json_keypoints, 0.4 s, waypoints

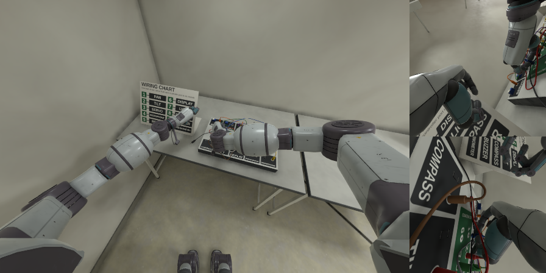R 733 -145 71, 47 -66 -58, 84 53 8, 0, tips 23 44 133, 31 68 137, 9 56 79. L 790 73 153, 76 -30 -58, -28 65 -70, 6, tips 24 -39 133, 27 -77 135, 9 -54 93. Base. Head 0 51. Camera 132 0 741, 63 0 -78, 0 -100 0
{"right": {"points": [676.0, -65.3, 140.6, 724.4, -150.1, 70.0, 741.2, -139.4, 71.6], "thumb": [23.2, 43.8, 133.4], "index": [30.6, 68.4, 136.9], "middle": [9.0, 56.0, 78.8]}, "left": {"points": [699.4, 108.7, 222.4, 786.8, 81.7, 143.5, 794.2, 64.6, 161.9], "thumb": [24.0, -39.3, 133.2], "index": [26.7, -77.2, 135.3], "middle": [8.8, -54.5, 93.1]}, "base": [0.0, 0.0, 0.000], "head": [0.000, 0.888]}

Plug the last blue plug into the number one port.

{"right": {"points": [676.3, -65.9, 126.7, 724.8, -150.8, 56.5, 741.7, -140.0, 58.0], "thumb": [26.8, 62.2, 123.4], "index": [31.3, 49.2, 124.5], "middle": [9.0, 55.4, 78.4]}, "left": {"points": [699.7, 108.6, 222.2, 787.0, 81.7, 143.3, 794.4, 64.5, 161.9], "thumb": [23.9, -38.4, 132.9], "index": [26.4, -77.8, 136.1], "middle": [8.8, -54.5, 93.2]}, "head": [-0.001, 0.885]}
